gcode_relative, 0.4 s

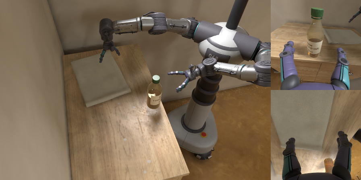R 354 -452 1004, 0 0 -100, -91 42 0, 83, tips 0 -50 96, 8 49 97, -8 49 97. L 345 -113 1016, 71 -65 -26, -68 -74 0, 83, tips 0 50 96, 8 -49 97, -8 -49 97. Camera 1003 78 1790, -54 -32 -78, -51 86 0

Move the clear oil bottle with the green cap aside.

T1 G91 G1 X-0.9 Y0.2 Z-9.2
T2 G91 G1 X-0.2 Y0.0 Z-8.9
